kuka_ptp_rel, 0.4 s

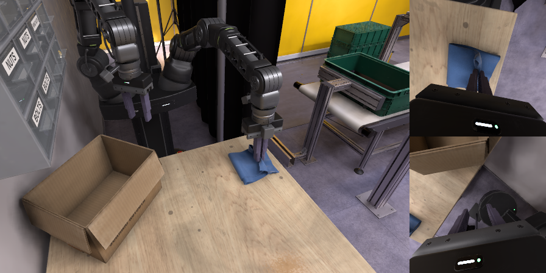R joints -69 30 -58 99 6 70 52, 452 -89 142, 0 0 -100, -64 -76 0, 50. L joints -5 58 -18 45 -4 74 -8, 674 242 33, 6 1 -100, 8 100 1, 6. Torso joints 545. Camera 1176 -117 592, -74 26 -62, 35 94 -3

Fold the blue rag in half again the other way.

L: PTP_REL {A1 1.18, A2 0.32, A3 0.04, A4 -0.34, A5 0.10, A6 -0.35, A7 -1.03}
L: GRIP(4.4)
